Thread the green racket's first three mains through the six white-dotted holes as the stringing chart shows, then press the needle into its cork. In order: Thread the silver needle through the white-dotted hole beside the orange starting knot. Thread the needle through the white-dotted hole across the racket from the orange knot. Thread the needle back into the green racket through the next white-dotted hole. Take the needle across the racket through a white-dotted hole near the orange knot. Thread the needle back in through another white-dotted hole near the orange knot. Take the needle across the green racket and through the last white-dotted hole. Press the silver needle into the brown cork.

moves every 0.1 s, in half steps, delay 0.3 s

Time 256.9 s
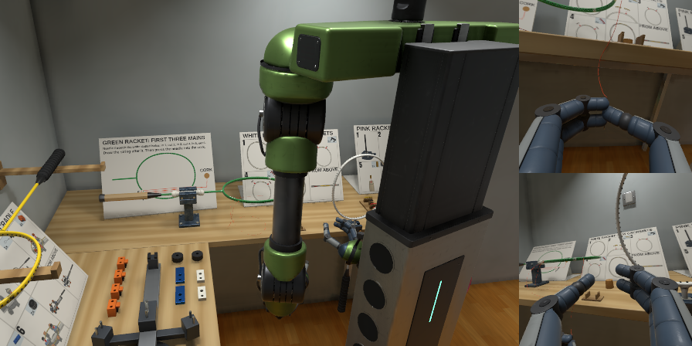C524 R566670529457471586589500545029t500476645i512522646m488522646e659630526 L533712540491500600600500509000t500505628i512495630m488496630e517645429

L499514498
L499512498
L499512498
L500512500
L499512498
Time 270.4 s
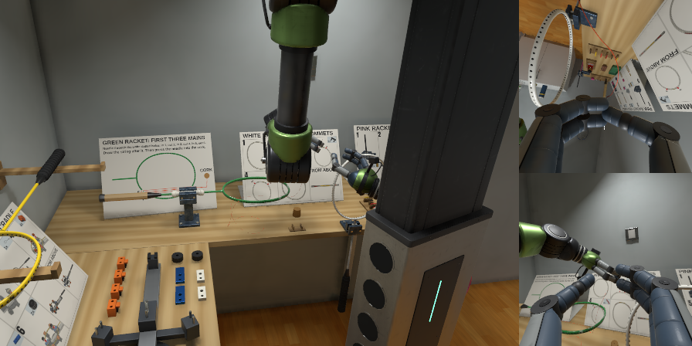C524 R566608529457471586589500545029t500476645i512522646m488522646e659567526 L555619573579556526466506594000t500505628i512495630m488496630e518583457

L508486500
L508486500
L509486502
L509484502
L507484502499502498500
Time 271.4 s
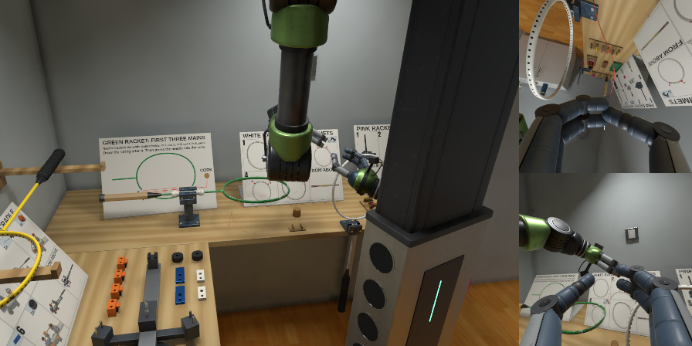C524 R566608529457471586589500545029t500476645i512522646m488522646e659567526 L558614574579556525466506594000t500505628i512495630m488496630e518583458

L507486502
L507486502
L507486502498500501500
L509484502
L509484502
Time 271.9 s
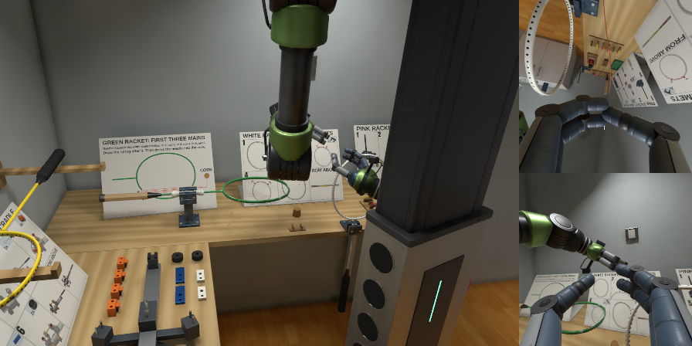C524 R566608529457471586589500545029t500476645i512522646m488522646e659567526 L560612575579555525466506594000t500505628i512495630m488496630e519583459

L508484500500502500500
L506486500
L506486500
L509486502
L509486502
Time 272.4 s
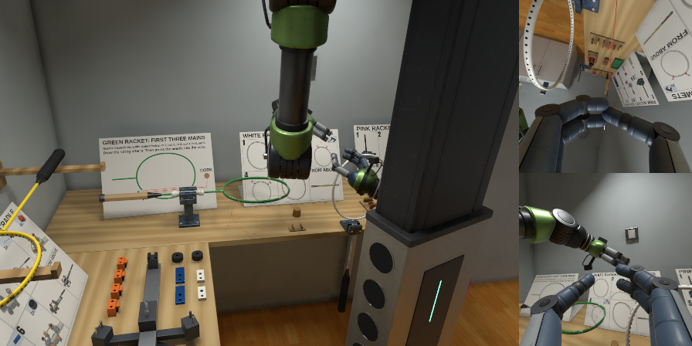C524 R566608529457471586589500545029t500476645i512522646m488522646e659567526 L562609576579556524467507594000t500505628i512495630m488496630e519582460

L508486500
L508486500
L508484500499502498500
L508484500
L507484502
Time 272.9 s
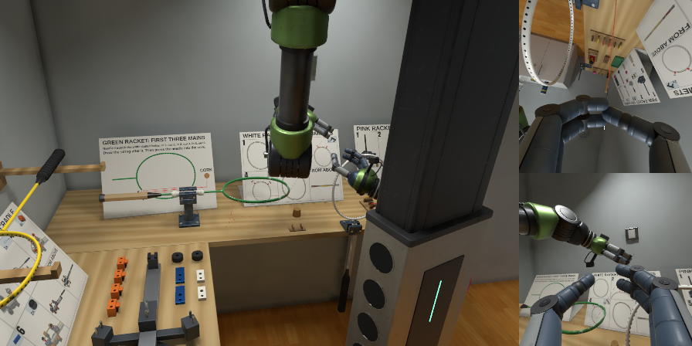C524 R566608529457471586589500545029t500476645i512522646m488522646e659567526 L563607577579556524467507594000t500505628i512495630m488496630e519582462

L507484502
L507484502
L508486500
L508486500
L508486500498500501500
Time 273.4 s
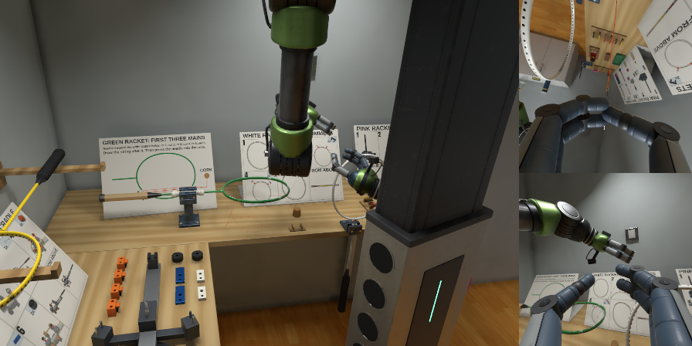C524 R566608529457471586589500545029t500476645i512522646m488522646e659567526 L565604577580555523468508594000t500505628i512495630m488496630e520582463

L508486500
L508486498
L508486498500502500500
L508484500
L506484500
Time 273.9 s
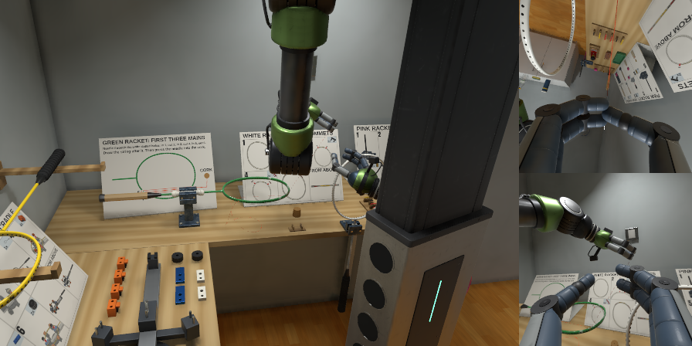C524 R566608529457471586589500545029t500476645i512522646m488522646e659567526 L567602578580556522468508594000t500505628i512495630m488496630e520582464

L507484502
L506484500
L507484502
L506484500
L507486502
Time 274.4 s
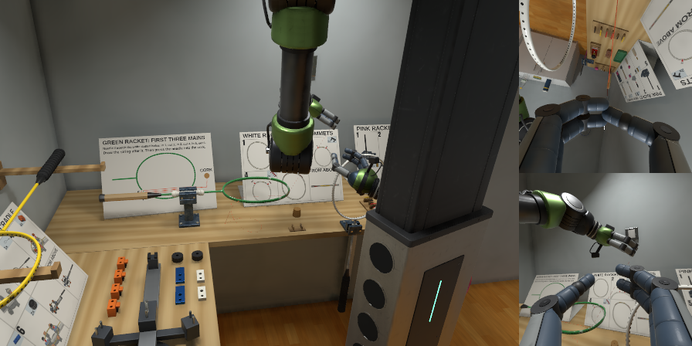C524 R566608529457471586589500545029t500476645i512522646m488522646e659567526 L568599579580556522469508595000t500505628i512495630m488496630e520581466

L508486500499502498500
L509486502
L509486502
L507486502
L507484502
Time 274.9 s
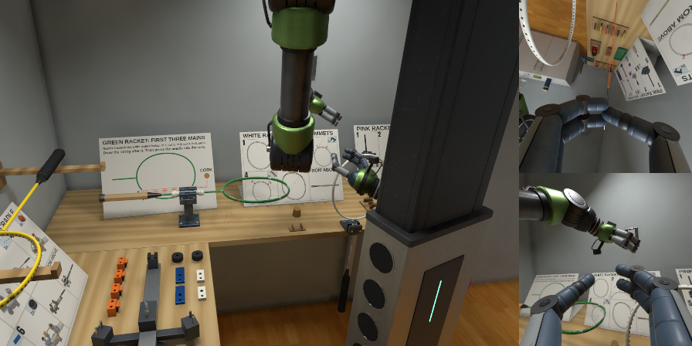C524 R566608529457471586589500545029t500476645i512522646m488522646e659567526 L570596579580555521469508595000t500505628i512495630m488496630e521581467

L506484500
L506484500
L506484500
L506484500498502501500
L506484500
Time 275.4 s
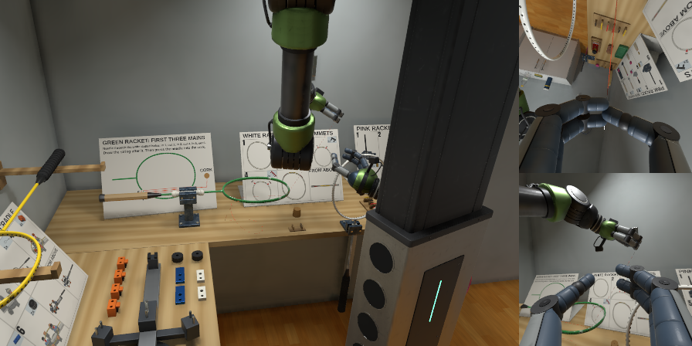C524 R566608529457471586589500545029t500476645i512522646m488522646e659567526 L571594580581555521470509595000t500505628i512495630m488496630e521580469

L506484500
L507484502
L507482502
L507484502
L506484500
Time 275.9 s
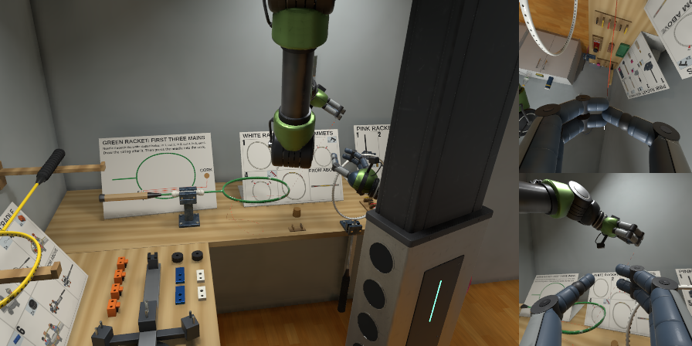C524 R566608529457471586589500545029t500476645i512522646m488522646e659567526 L573591581581556519471510595000t500505628i512495630m488496630e522580471

L506484500
L508484500
L508486500
L508486500500502500500
L508486500
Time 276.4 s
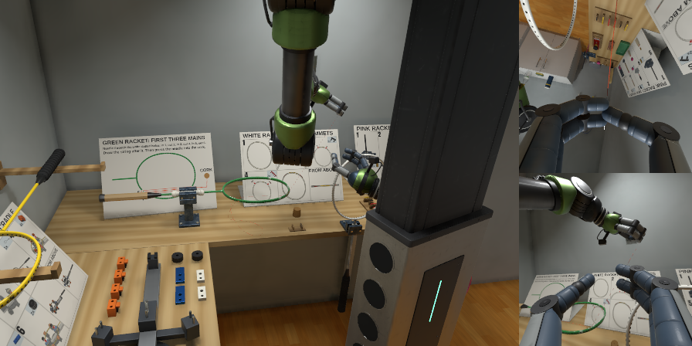C524 R566608529457471586589500545029t500476645i512522646m488522646e659567526 L574588582581556519471510595000t500505628i512495630m488496630e522579473

L506486500
L506486500
L506486500499500498500
L508484500
L508484500
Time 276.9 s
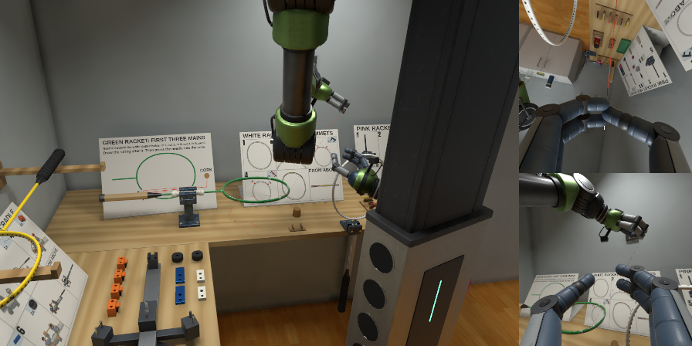C524 R566608529457471586589500545029t500476645i512522646m488522646e659567526 L576586583581556519471510595000t500505628i512495630m488496630e523578474

L508484500
L506484498500502500500
L506484498
L506484500
L508484500
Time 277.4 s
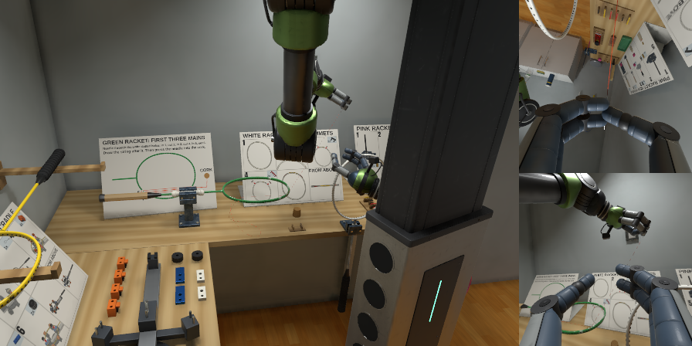C524 R566608529457471586589500545029t500476645i512522646m488522646e659567526 L577583583581555519471510595000t500505628i512495630m488496630e524578476

L508484500
L508484500
L506484500
L507484502
L507484502
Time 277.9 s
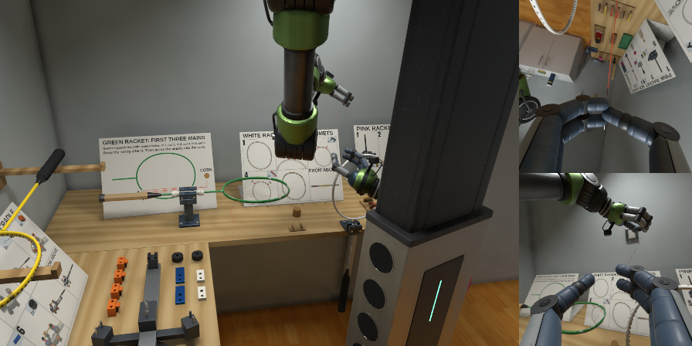C524 R566608529457471586589500545029t500476645i512522646m488522646e659567526 L579580584581555518472510595000t500505628i512495630m488496630e524577478

L508484500500502500500
L508486500
L506486500
L506486500
L506484498498500499500
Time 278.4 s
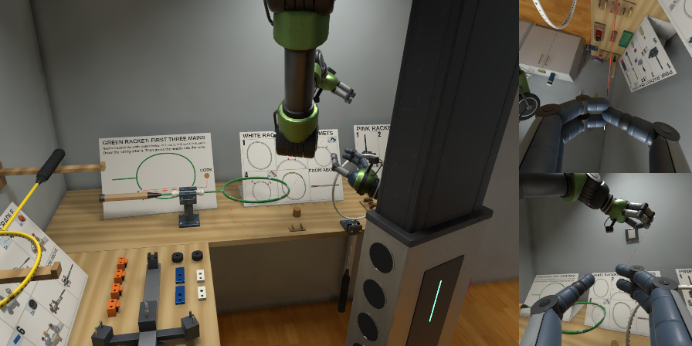C524 R566608529457471586589500545029t500476645i512522646m488522646e659567526 L581578585582555517472510596000t500505628i512495630m488496630e525576480

L506484498
L508484500
L508486500500502500500
L508486500
L508486500
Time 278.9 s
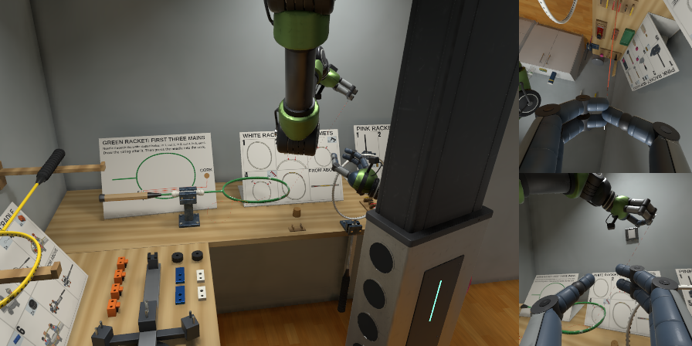C524 R566608529457471586589500545029t500476645i512522646m488522646e659567526 L582575585582555517473512596000t500505628i512495630m488496630e526575481

L508486500
L508486500
L506486500
L506484500
L506484500
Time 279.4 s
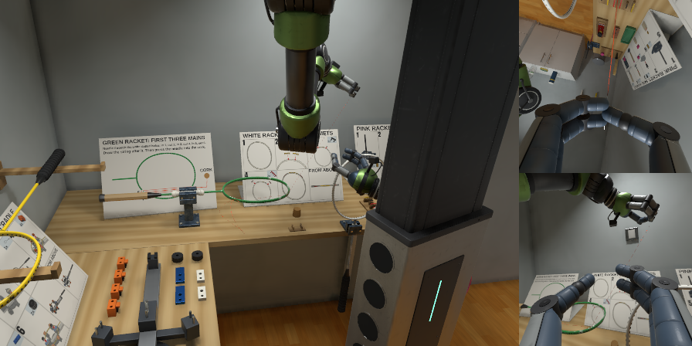C524 R566608529457471586589500545029t500476645i512522646m488522646e659568526 L584573586582555516474512596000t500505628i512495630m488496630e527574483

L506484500
L508484500
L508484500499502498500
L508484500
L507484502
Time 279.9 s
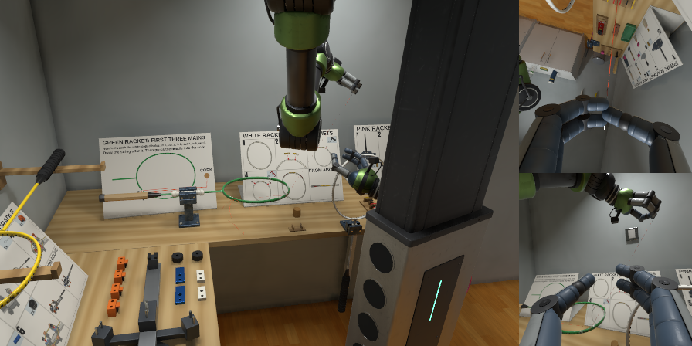C524 R566608529457471586589500545029t500476645i512522646m488522646e659568526 L585570587582555516474511596000t500505628i512495630m488496630e527574485

L507484502
L507484502500500500500
L506484500
L506484500
L506484500
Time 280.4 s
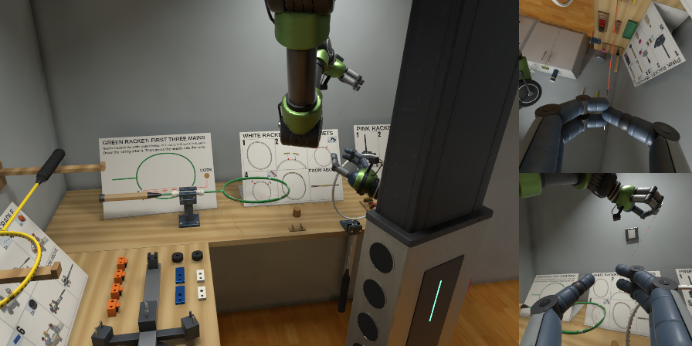C524 R566608529457471586589500545029t500476645i512522646m488522646e659568526 L587567588583554515475512596000t500505628i512495630m488496630e528572487

L508482500
L508482500498502501500
L508482500
L508484500
L508484500
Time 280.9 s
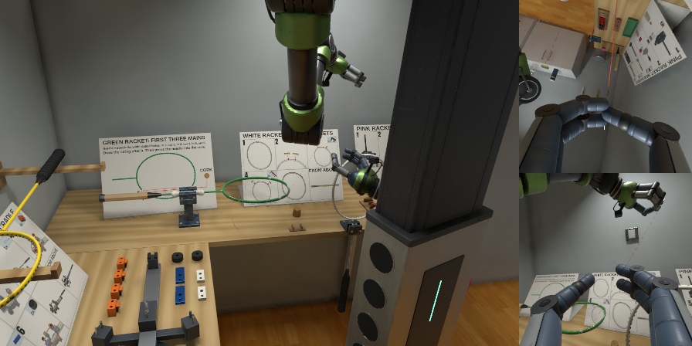C524 R566608529457471586589500545029t500476645i512522646m488522646e659568526 L588565588582555515475512596000t500505628i512495630m488496630e529571489

L508486500
L506484500
L506486498
L506484498
L508486498
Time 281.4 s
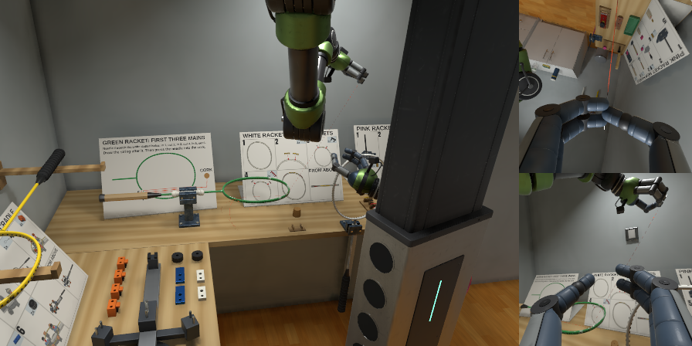C524 R566608529457471586589500545029t500476645i512522646m488522646e659568526 L590562589582555514475513596000t500505628i512495630m488496630e530570491

L508484500499502498500
L508486500
L508486500
L508486500
L508484500
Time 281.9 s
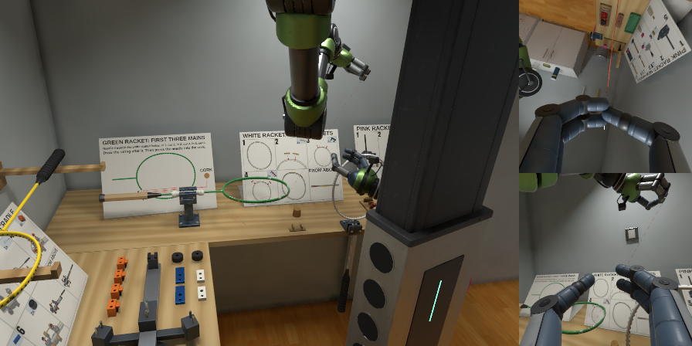C524 R566608529457471586589500545029t500476645i512522646m488522646e659568526 L592559589582555513476513596000t500505628i512495630m488496630e531569493

L508484500
L506484500
L506486500
L506486500
L508486500
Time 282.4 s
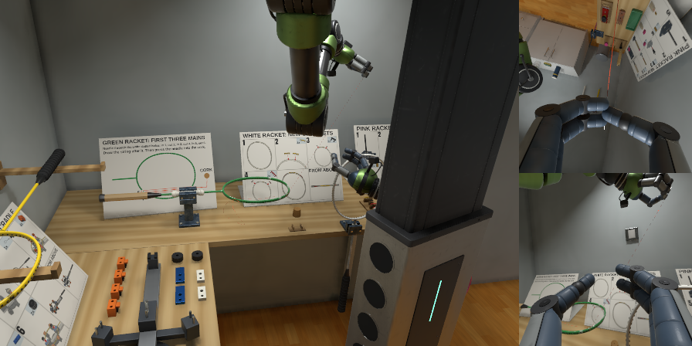C524 R566608529457471586589500545029t500476645i512522646m488522646e659568526 L593557590583554513476514596000t500505628i512495630m488496630e532567495

L508484500
L508484500
L506486498
hold
hold
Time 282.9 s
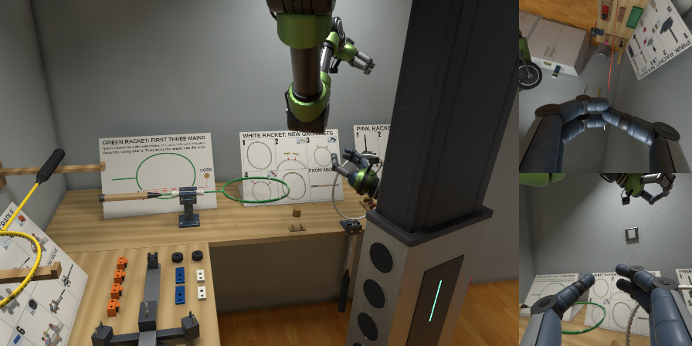C524 R566608529457471586589500545029t500476645i512522646m488522646e659568526 L595554591583554513476514596000t500505628i512495630m488496630e533566496

hold
hold
hold
hold
hold
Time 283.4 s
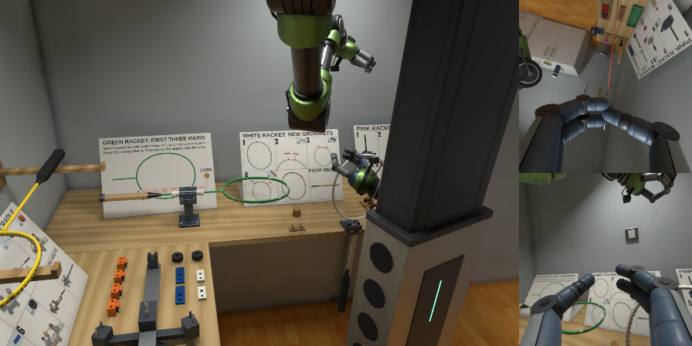C524 R566608529457471586589500545029t500476645i512522646m488522646e659568526 L596553591583554513476514596000t500505628i512495630m488496630e534565497

hold
hold
hold
R490518492499502498500
R477538490497504495500
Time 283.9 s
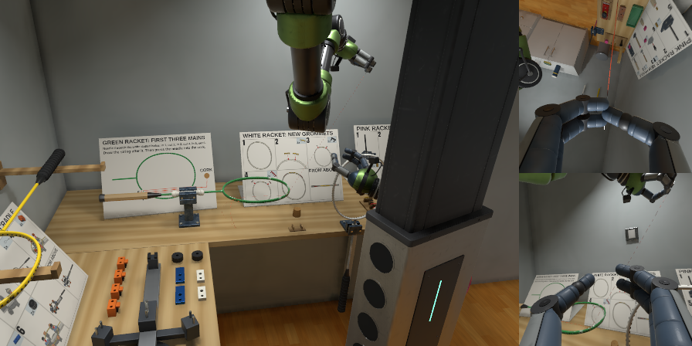C524 R566608529457471586589500545029t500476645i512522646m488522646e659568526 L596553591583554513476514596000t500505628i512495630m488496630e534565497

R453562485492506492500
R435578482489506488500
R425588480484508488500
R421594481484510486500
R419594482482510486500
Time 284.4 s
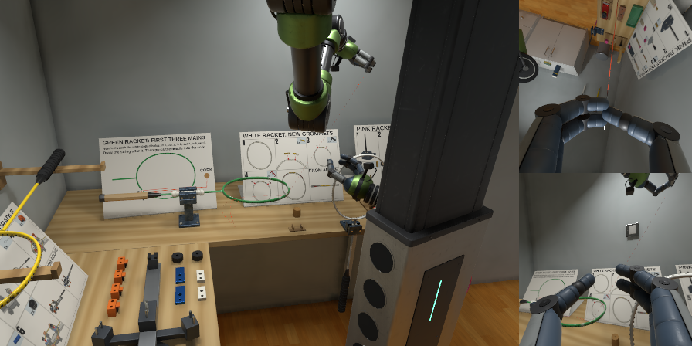C524 R562615528458474587590499543029t500476645i512522646m488522646e656570523 L596553591583554513476514596000t500505628i512495630m488496630e534565497

R415594485481510484500
R408592489480510487500
R403590492478512485500
R398584496476512488500
R394578499476514486500
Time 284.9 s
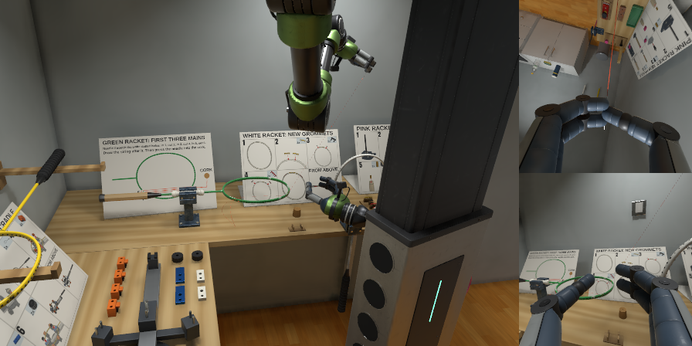C524 R546633525462487592593495537029t500476645i512522646m488522646e642579509 L596553591583554513476514596000t500505628i512495630m488496630e534565497

R391570503474514488500
R387564509474514486500
R382556516472516489500
R382548522470516489500
R394536523473516491500
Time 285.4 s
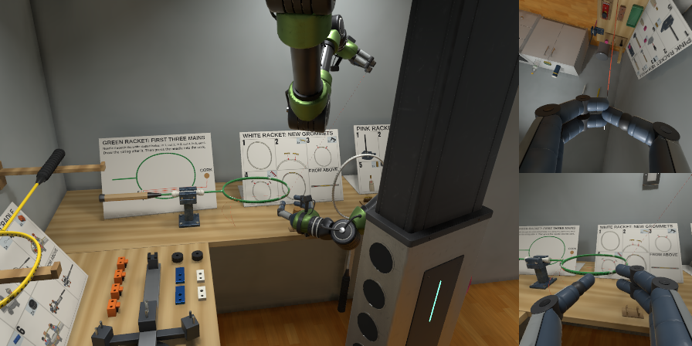C524 R527649525470504595595492530029t500476645i512522646m488522646e619584498 L596553591583554513476514596000t500505628i512495630m488496630e534565497

R413526523477514491500
R444514515484510494500
R471506508
hold
R498500499498500501500
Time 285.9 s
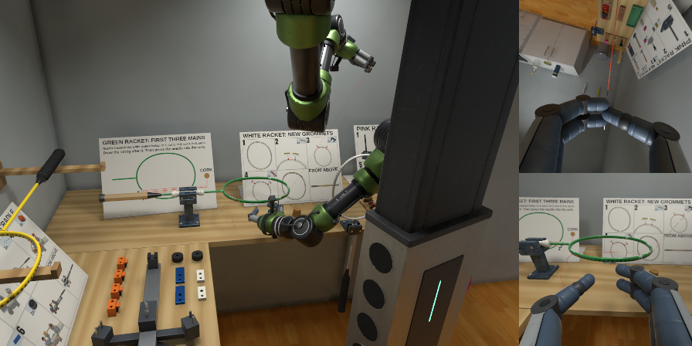C524 R506658530481521596597490522029t500476645i512522646m488522646e593581492 L595553591583554513476514596000t500505628i512495630m488496630e534565497

hold
hold
hold
L499498498
L504494499
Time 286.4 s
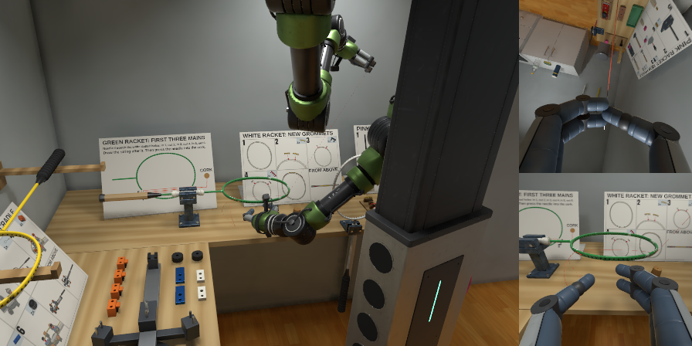C524 R504659531483524595597490521029t500476645i512522646m488522646e588580491 L596553591583554513476514596000t500505628i512495630m488496630e534565497

L506490500
L509488502
R502498499 L509486502
L509486502
L509484502
L509486502
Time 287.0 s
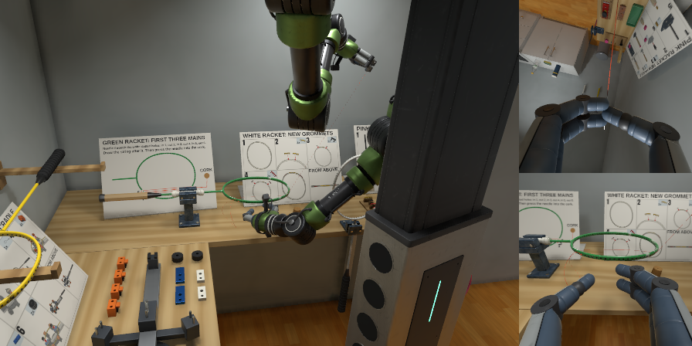C524 R504659531482524595597490521029t500476645i512522646m488522646e588580491 L596552591583554513476514596000t500505628i512495630m488496630e534565498

L509486502
L508486500
L508484500
L508484500
L509484502
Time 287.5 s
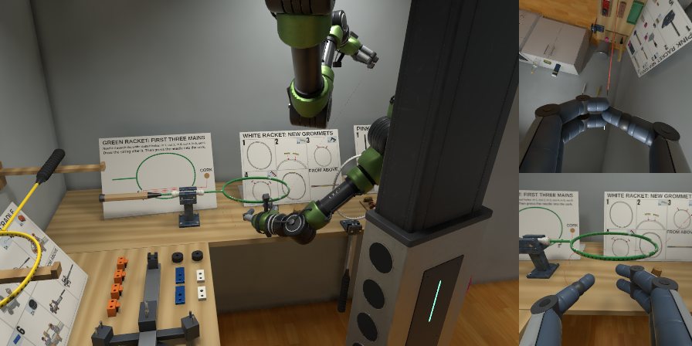C524 R504659531482524595597490521029t500476645i512522646m488522646e589580492 L598550592583554513476514596000t500505628i512495630m488496630e535563500

L509484502
L508486500
L508486500
L508486500
L508484500
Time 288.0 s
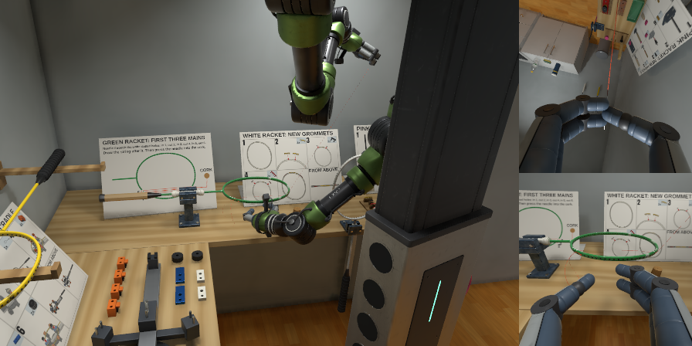C524 R504659531482524595597490521029t500476645i512522646m488522646e589580492 L599547593583554513476514596000t500505628i512495630m488496630e536562501

L508486500
L508486500
L508486500
L509486502
L509484502
